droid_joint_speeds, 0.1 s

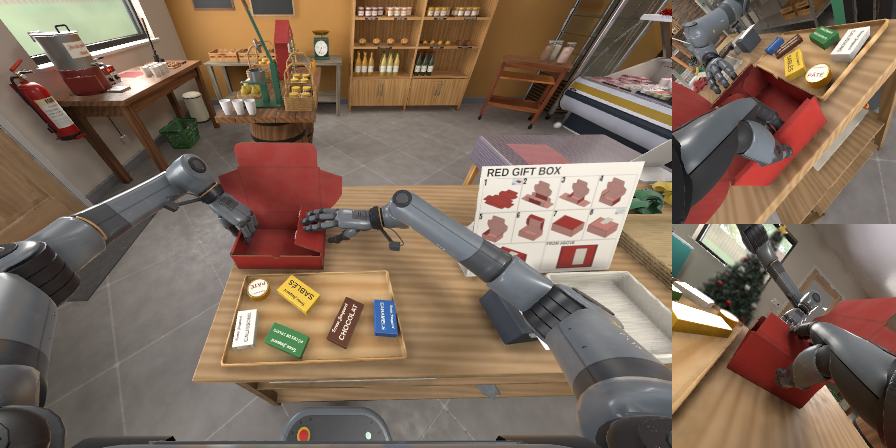R joints 39 41 -41 93 116 -49 -65, 559 17 877, 4 57 -82, 6 82 57, 76, tips 18 42 121, 32 130 109, 6 139 114, -21 133 108. L joints 55 60 -60 57 -62 86 75, 571 283 870, -1 5 -100, 28 96 4, 5, tips 16 -42 124, 25 -67 123, 6 -59 128, -13 -56 121. Torso joints 624. Base. Head 0 46. Camera 131 0 1380, 70 0 -72, 0 -100 0

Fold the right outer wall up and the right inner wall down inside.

[0.09, -0.14, -0.10, -0.19, -0.08, -0.04, -0.03, 0.22, 0.000, 0.000, 0.000, 0.000, 0.000, 0.000, 0.000, 0.000, 0.000, 0.000, 0.000, 0.000, -0.01, -0.02, -0.01, -0.01, -0.01, -0.01, -0.01, 1.00, 0.012, 0.001, 0.000, -0.002, -0.012, 0.015, 0.000, 0.000, 0.000, 0.000, 0.000, 0.000, 0.000, 0.000, 0.000, 0.00, 0.00, 0.00]
